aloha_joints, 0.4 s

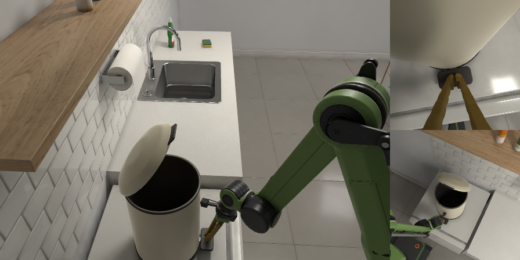R joints 37 30 162 12 75 -39, 524 -301 52, 31 0 -95, 0 -100 0, 0. Torso joints 330. Camera 536 371 1097, 5 -78 -63, -100 -6 0
[0.648, 0.532, 2.820, 0.204, 1.310, -0.678, 0.00, 0.330]

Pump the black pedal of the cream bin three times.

[0.650, 0.509, 2.799, 0.205, 1.309, -0.680, 0.00, 0.330]
